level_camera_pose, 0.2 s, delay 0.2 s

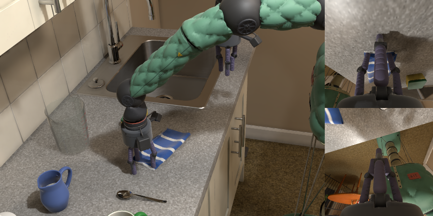R 148 647 1157, 0 100 0, 4 0 100, 26. L -126 817 931, 0 100 0, -99 0 12, 54. Camera 831, -4 56 83, 100 8 0
R537662539500600500504500600026 L468704483500600500401500512054

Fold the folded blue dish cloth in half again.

L469700484500600500401500512054
